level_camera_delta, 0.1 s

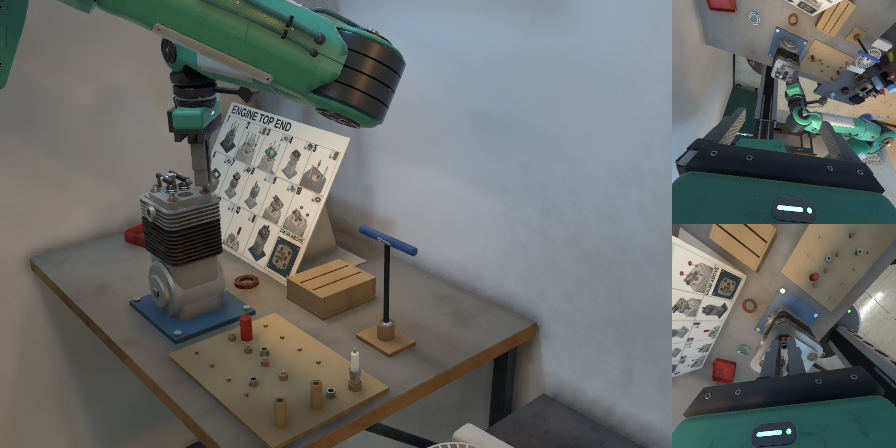R -222 368 1122, 0 100 0, -10 0 -99, 11. L -169 51 1317, -28 83 -48, 79 -9 -61, 110. Base. Camera 610, 0 38 93, 100 1 0

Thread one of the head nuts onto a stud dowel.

R499502501500500500497 L500500500 B500500500
